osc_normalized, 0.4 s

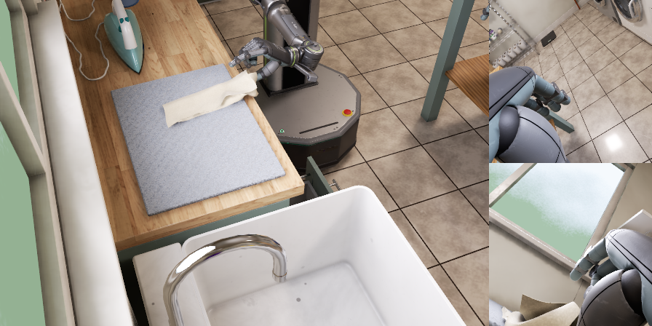R 552 -462 928, 10 -93 -34, 4 -34 94, 47, tips 20 13 148, 18 104 150, 7 52 88, -12 48 79, -25 46 71. L 728 267 1005, 0 0 -100, -100 0 0, 114, tips 18 13 147, 25 -124 148, 5 -124 149, -15 -125 145, -33 -123 122. Camera 1722 -845 1879, -65 21 -73, 34 94 -3

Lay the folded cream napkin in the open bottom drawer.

[-0.003, 0.006, 0.001, 0.000, 0.000, 0.000, 0.09, 0.000, 0.000, 0.000, 0.000, 0.000, 0.000, 0.000, 0.000, 0.000, 0.000, 0.000, 0.000, 0.000, 0.000, 0.000, -0.002, 0.013, -0.002, 0.000, 0.000, 0.000, -1.00, 0.000, 0.000, 0.000, 0.000, 0.000, 0.000, 0.000, 0.000, 0.000, 0.000, 0.000, 0.000, 0.000, 0.000, 0.000]
